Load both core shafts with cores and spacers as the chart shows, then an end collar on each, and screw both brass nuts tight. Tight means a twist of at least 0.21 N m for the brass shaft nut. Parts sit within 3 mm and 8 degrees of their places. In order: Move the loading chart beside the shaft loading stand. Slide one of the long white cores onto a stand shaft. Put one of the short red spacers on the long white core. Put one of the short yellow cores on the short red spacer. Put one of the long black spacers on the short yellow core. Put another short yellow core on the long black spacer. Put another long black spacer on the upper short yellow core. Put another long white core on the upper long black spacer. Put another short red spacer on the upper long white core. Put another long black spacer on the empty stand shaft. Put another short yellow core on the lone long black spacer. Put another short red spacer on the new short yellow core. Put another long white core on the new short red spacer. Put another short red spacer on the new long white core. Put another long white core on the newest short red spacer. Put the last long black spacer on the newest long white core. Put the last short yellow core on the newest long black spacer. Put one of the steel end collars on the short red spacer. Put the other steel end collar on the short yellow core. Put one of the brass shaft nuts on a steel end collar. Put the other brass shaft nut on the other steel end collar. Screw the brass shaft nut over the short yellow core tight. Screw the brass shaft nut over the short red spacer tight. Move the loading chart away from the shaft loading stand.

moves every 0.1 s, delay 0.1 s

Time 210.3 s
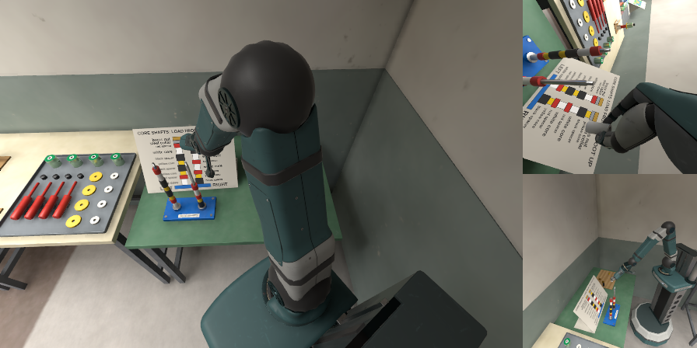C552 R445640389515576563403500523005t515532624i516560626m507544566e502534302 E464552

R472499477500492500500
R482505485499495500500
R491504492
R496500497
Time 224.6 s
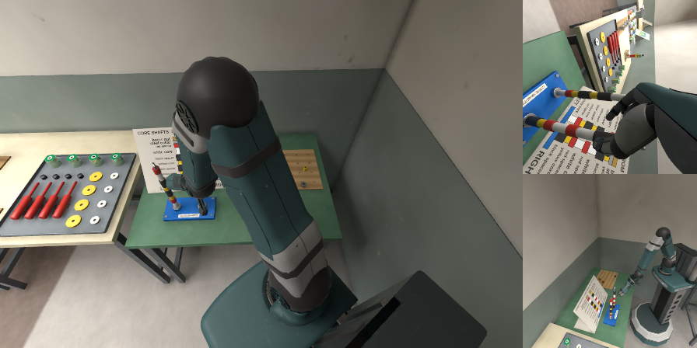C552 R436666369505576565400500507021t515522624i515573625m506544571e487542312 E464552

R529516497499505500500
R537519513499509500500m500500502
R542519523500512500500
R545520529500513500500
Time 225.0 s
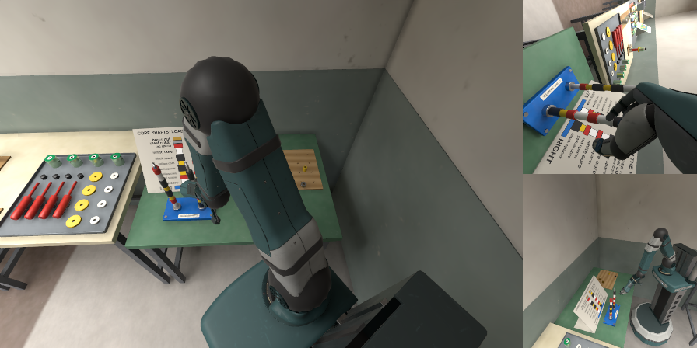C552 R450673372512577563402500518022t515521624i515573625m506543574e487545319 E464552

R545519531500514500500
R545518533500514500500
R546518534501514500500
R546517534501513499500
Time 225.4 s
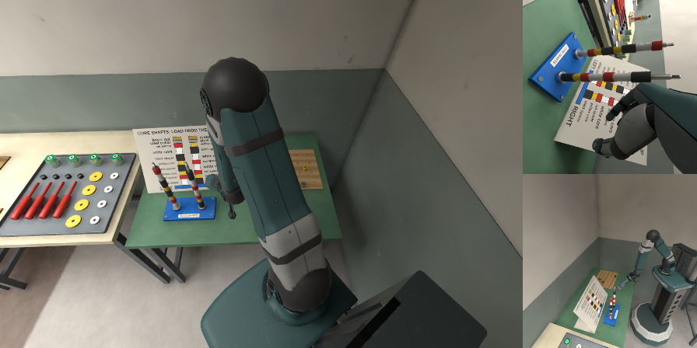C552 R469681384524577560407500538022t515521624i515573625m506543574e492552331 E464552

R546517533500513499500
R546517534500513500500
R546518534500513500500
R547517534501512500500
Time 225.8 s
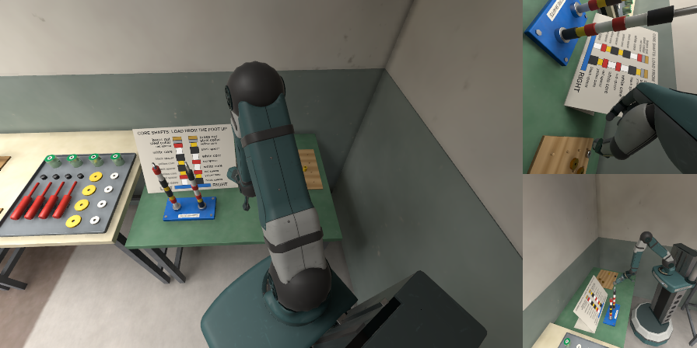C552 R487689398535577554416500554022t515521624i515572625m506543574e499559342 E464552

R547516533501512499500
R548516532500512499500
R548516531500512500500
R548516531500511500500
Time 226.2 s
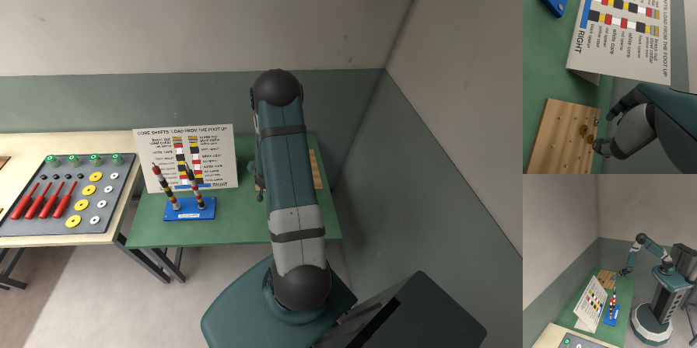C552 R506696411543577547426500568022t515521624i515572625m506543574e509567350 E464552

R548516530500510499500
R548516529501510499500
R548516528501510500500
R549516528500510500500
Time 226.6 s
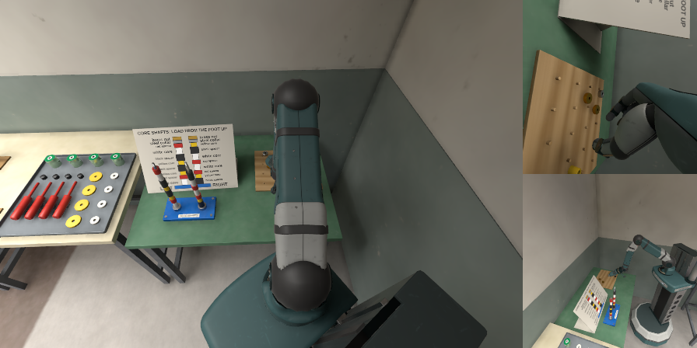C552 R526703423550576541437500578022t515521624i515572625m506543574e520576356 E464552

R549517527500509500500
R547517525500508500500
R544516522500508500500
R536512517501506500500
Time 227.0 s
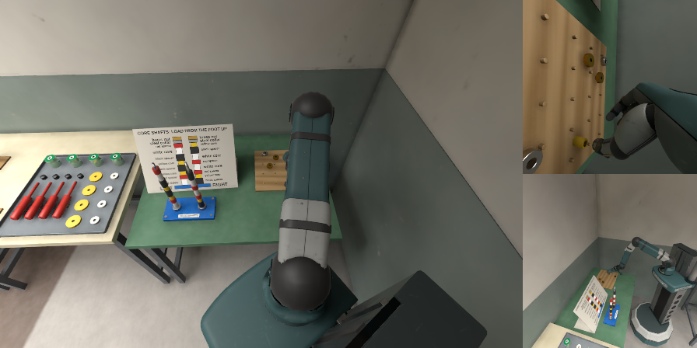C552 R545710433554577533447500585022t515521624i515572625m506543574e530585360 E464552

R526508512501504499500
R514504506
R505501502500501500500
hold
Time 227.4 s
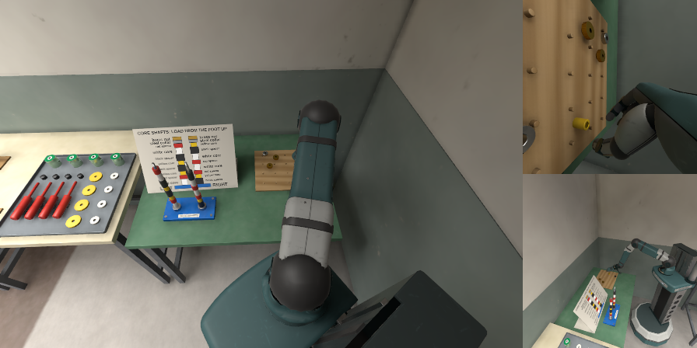C552 R553712436556576532450500587022t515521624i515572625m506543574e533589361 E464552

R500500500
R500502500
R500510501
R500519501
